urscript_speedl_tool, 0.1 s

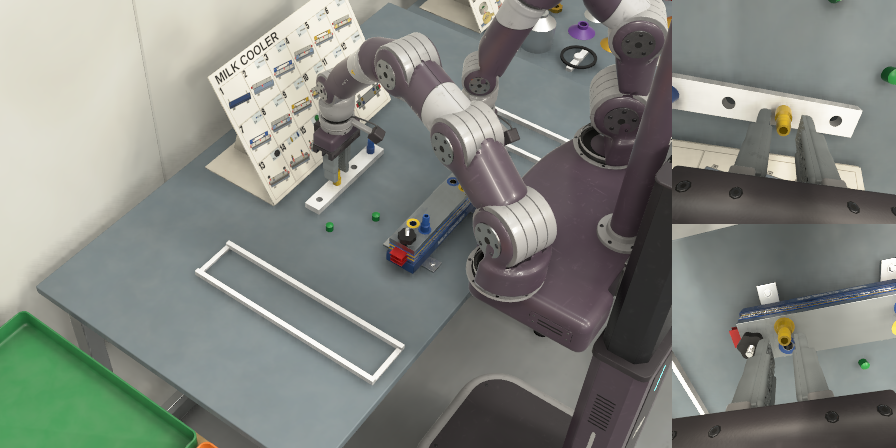R 259 1315 1383, 0 100 0, -61 0 -79, 22. L 3 1393 1447, 0 100 0, -60 0 -80, 27. Base. Camera 1445, 0 73 68, 100 0 0

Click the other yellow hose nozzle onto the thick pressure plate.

speedl(in_tool([0.000, 0.000, 0.000, 0.00, 0.00, 0.00]), a=5) # right
rq_move(196) # right
speedl(in_tool([-0.001, 0.001, 0.020, 0.00, 0.00, 0.00]), a=5) # left
rq_move(183) # left
set_base([0.000, 0.000, 0.00])
